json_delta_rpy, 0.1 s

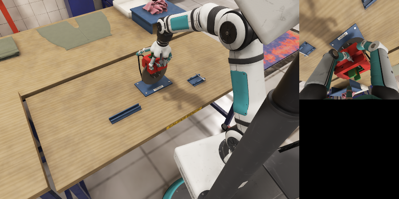R 654 104 222, 24 7 -97, 93 26 25, 149, tips 0 -14 145, 43 -14 147, 69 94 130, -69 95 130, -42 -14 147. Base. Camera -167 412 892, 64 -20 -74, -32 -95 -2

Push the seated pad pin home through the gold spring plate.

{"arm": {"position": {"x": 0.9, "y": 0.2, "z": -0.3}, "thumb": {"thumb_x": 0.0, "thumb_y": -2.6, "thumb_z": 1.6}}}
